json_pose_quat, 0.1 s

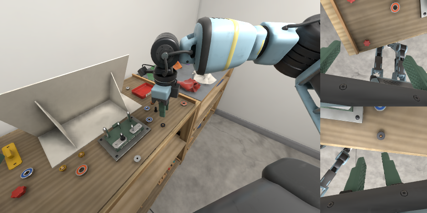R 489 -145 997, 0 0 -100, 78 -62 0, 28. L 347 232 1129, 0 0 -100, 0 -100 0, 110. Base. Camera 203 -28 1290, 71 -25 -66, -33 -94 0
{"right": {"position": [0.489, -0.145, 0.997], "rotation": [0.001, -0.901, -0.434, 0.002], "gripper": 0.028}, "left": {"position": [0.347, 0.232, 1.129], "rotation": [0.000, 1.000, -0.001, 0.001], "gripper": 0.110}, "base": [0.000, 0.000, 0.000]}

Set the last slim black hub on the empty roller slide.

{"right": {"position": [0.528, -0.138, 0.984], "rotation": [0.000, -0.901, -0.434, 0.002]}, "left": {"position": [0.348, 0.232, 1.129]}}
